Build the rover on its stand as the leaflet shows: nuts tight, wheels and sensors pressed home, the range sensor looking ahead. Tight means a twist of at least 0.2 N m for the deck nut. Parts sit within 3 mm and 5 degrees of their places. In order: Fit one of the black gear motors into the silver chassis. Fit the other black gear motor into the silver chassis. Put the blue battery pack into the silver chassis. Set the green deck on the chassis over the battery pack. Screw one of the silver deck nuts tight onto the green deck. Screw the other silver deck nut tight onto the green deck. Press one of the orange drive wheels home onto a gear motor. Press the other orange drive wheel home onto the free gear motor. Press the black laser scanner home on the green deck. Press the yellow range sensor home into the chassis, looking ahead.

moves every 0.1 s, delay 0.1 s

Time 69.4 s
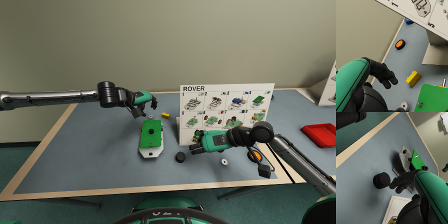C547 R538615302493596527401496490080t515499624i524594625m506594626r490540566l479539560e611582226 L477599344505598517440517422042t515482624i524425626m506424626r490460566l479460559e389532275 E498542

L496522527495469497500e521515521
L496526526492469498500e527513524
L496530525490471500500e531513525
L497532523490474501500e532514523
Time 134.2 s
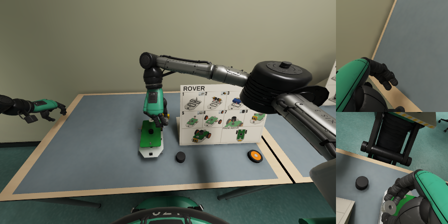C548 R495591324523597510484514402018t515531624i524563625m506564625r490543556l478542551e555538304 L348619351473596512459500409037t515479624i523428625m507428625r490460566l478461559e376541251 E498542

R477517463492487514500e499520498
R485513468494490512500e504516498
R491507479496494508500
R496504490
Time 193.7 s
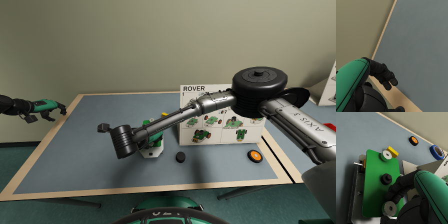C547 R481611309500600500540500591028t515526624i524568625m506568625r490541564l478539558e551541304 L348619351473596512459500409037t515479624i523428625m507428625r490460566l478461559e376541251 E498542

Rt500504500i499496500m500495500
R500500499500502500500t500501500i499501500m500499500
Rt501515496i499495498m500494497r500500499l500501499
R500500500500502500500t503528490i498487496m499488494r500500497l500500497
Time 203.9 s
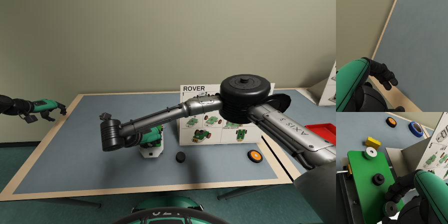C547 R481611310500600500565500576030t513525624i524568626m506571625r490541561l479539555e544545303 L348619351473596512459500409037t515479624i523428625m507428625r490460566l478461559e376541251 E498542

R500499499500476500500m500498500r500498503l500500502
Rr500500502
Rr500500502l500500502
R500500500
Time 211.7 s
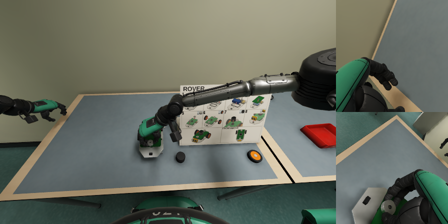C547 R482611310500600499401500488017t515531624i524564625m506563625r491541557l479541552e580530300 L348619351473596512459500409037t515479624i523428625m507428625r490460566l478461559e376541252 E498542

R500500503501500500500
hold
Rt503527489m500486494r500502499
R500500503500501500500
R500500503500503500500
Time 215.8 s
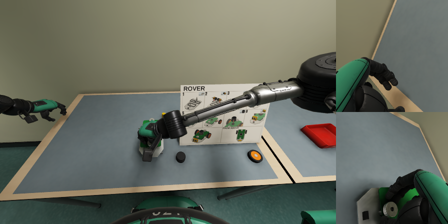C547 R481611308500600501416500554030t515525625i524569626m506570625r490541562l479540556e581532300 L348619351473596512459500409037t515479624i523428625m507428625r490460566l478461559e376541252 E498542

R502500501r500500502l500500502
Rr500500502l500500502
R501500500
Rr500500501
hold
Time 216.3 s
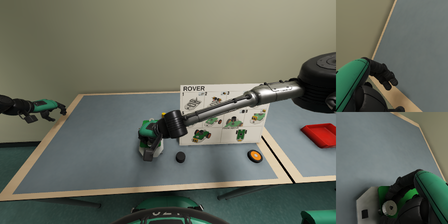C547 R482611308500600500416500554028t516525625i524568626m506569625r490541566l478539559e581532300 L348619351473596512459500409037t515479624i523428625m507428625r490460566l478461559e376541252 E498542

Rt499504500i500496500m500497500
R500500500499501500500t499506500i500494500m500492500
Rt500506500i500494500m500495500
R500500499500502500500t500506500i500494500m500501500
Rt501509498i499496499m500495498
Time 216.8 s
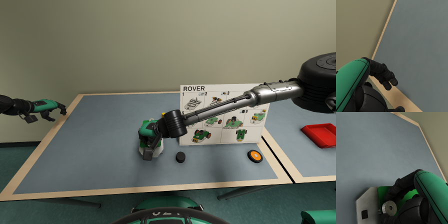C547 R482611308500600500417500555020t515529625i524564626m506566626r490541566l478539559e581532300 L348619351473596512459500409037t515479624i523428625m507428625r490460566l478461559e376541251 E498542

R500500499500502500500t502523492i498490496m499488495r500500498l501500498
Rt505534485i497483493m499481492r500500497
R500499500500502500500t504526489i498486495m500484494r500500497l501500497
R500499500t504523491i498489496m500487495r500500497
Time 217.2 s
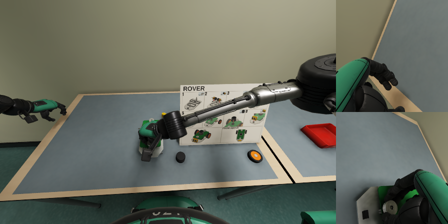C547 R482611308500600500418500557017t514532625i524562625m506565625r490541563l479539558e581533300 L348619351473596512459500409037t515479624i523428625m507428625r490460566l478461559e376541251 E498542

R500499500500502500500t504522491r500500497l500500498
R500499500500503500500t504523491r500500497l500500498
R500499501500506500500t504525490i498488496m500486494r500500497l500501498e497499501
R501499502500509500500t505530487i498485494m499483492l500501498
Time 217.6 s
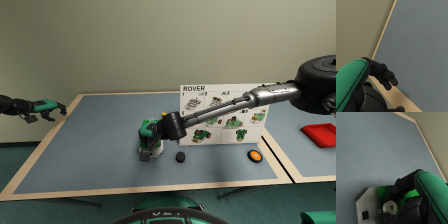C547 R482611308500600500420500560017t514532624i524562625m506565626r490540560l479540555e581533300 L348619351473596512459500409037t515479624i523428625m507428625r490460566l478461559e376541251 E498542

R501499502500514500500t506534484i498483493m499481491r500501497l500501498
R502499502500518500500t506535483i497483493l500501498
R502499503500520499500t506535483m500480491l500501498
R503499504501519499500r499501499
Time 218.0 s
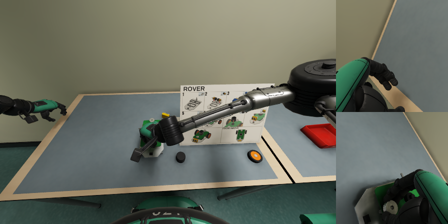C547 R482611309499600500434500575015t515533624i525560625m506566625r490541557l478541552e580536301 L348619351473596512459500409037t515479624i523428625m507428625r490460566l478461559e376541252 E498542

R504499504501513499500
Rt507533484i497486495r500502499
R504499504500502500500t507532485i497487495
Rt508531486i497488495m497480491
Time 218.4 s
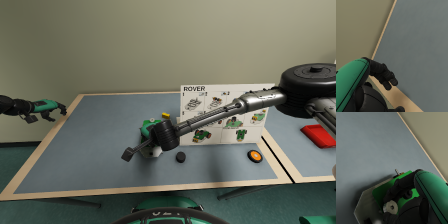C547 R482611309500600500445500584015t513533624i525560625m508566626r490543556l478542551e577538302 L348619351473596512459500409037t515479624i523428625m507428625r490460566l478461559e376541252 E498542

Rt508530486
R504500504500502499500t508529488i497489496m497481492
R504500504500508499500e495499502
R505500504500513499500e492502502
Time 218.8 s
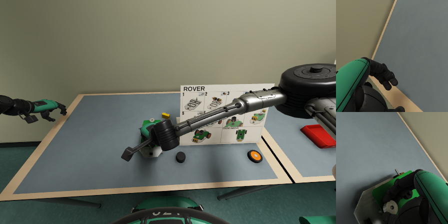C547 R482611309500600499446500584015t514533624i525560625m506566626r490543556l478542551e577538302 L348619351473596512459500409037t515479624i523428625m507428625r490460566l478461559e376541252 E498542

R504500503501511500500e494502502
Rt507527488i496488495m501483492
hold
R504500504t508527489
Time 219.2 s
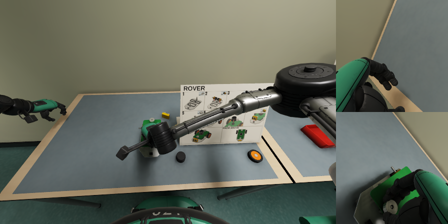C547 R482611308499600500455499589015t513533624i526560625m505566626r490543556l478542551e574538302 L348619351473596512459500409037t515479624i523428625m507428625r490460566l478461559e376541252 E498542

R504500504500500499500t506521493i497491497m500487495
R503500503500496500500t502507498i499497499m500495498
R502499502500491500500t500499500i500501500m500501500
R502499502500493499500
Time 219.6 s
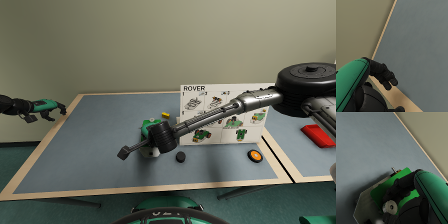C547 R482611309499600500451500587017t513532624i526560625m505566626r490543556l478542551e575538302 L348619351473596512459500409037t515479624i523428625m507428625r490460566l478461559e376541252 E498542

R501498502501497498500t500499500i500502500m500502500
R500491501t500499500i499502500m500502500
R500483500500500500500t500495500i499505500m500506500r500499501l500499501
R501477500t501488500i498512500m500510500r500499502l501498503
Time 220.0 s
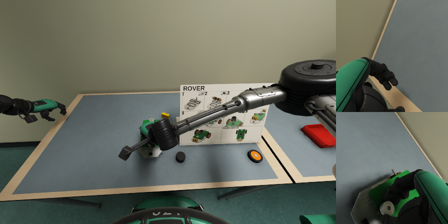C548 R482608309501600501447500585023t513529624i526564625m505569626r490543556l478541551e575536302 L348619351473596512459500409037t515479624i523428625m507428625r490460566l478461559e376541251 E498542

R501476500t501484500i499515500m501514500r500498506l501498505e504484499
R501484500t501483500i499517500m501516500r500499504l500499503
R500493500t501484500i499516500m501516499r500499506l500500502
Rt501487500i499513500m500512499r500499505l500500502
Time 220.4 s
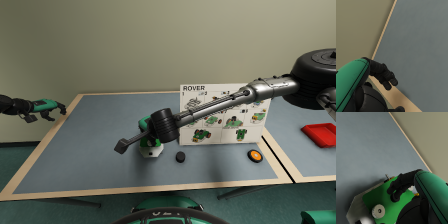C548 R482601309500600500447500585059t514511625i525583625m506586626r490541561l478539555e577531301 L348619351473596512459500409037t515479624i523428625m507428625r490460566l478461559e376541251 E498542

Rm500505500r500499503
Rr500500502l500500502
R500500499m500499500l500500502
R499500499
R498500499
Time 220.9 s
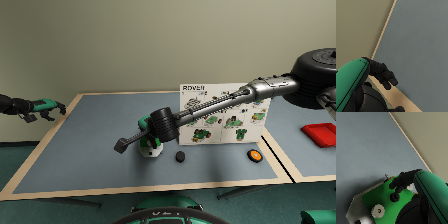C548 R482601309500600500447500585078t515500625i524593625m506594626r491540566l478539558e577531301 L348619351473596512459500409037t515479624i523428625m507428625r490460566l478461559e376541251 E498542

Rl501500501
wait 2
R500499499
R499498498499499501500
R497497497499498501500e501505499
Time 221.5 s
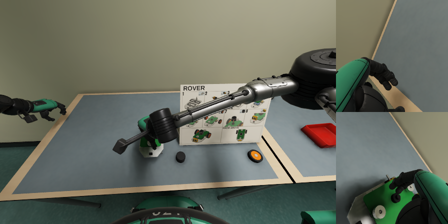C548 R482601309500600500447500585078t515500625i524593625m506593625r491540566l479539559e576531301 L348619351473596512459500409037t515479624i523428625m507428625r490460566l478461559e376541251 E498542

R494495496499497501500e502508500
R492493494499496501500e500512500
R490491492498495502500e501516500
R488487492498493503500e502518499
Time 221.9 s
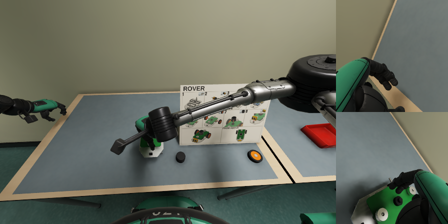C547 R479599307499600499444501583078t515500625i524593625m506593625r491540566l479539559e576534301 L348619351473596512459500409037t515479624i523428625m507428625r490460566l478461559e376541252 E498542

R488485493498492503500e502521498
R488483493498492504500e502524497
R489480494497492505500e503526495
R491479496498491506500e504529493
